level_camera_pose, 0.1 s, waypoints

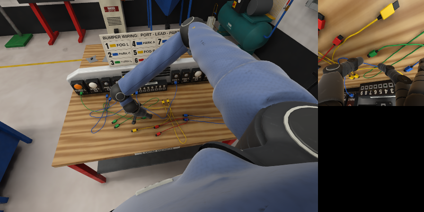R -110 829 545, 16 91 37, -94 3 34, 88, tips 0 -32 176, 15 126 155, -15 31 178. Base. Head -30 53. Camera 1753, 0 80 60, 100 0 0
R473707386516591537406503534088t500500500i500500500m500500500 B500500500 E500500

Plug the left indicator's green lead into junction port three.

R472708386520594527413505548087i500499501m500500499 B500500501 E502500
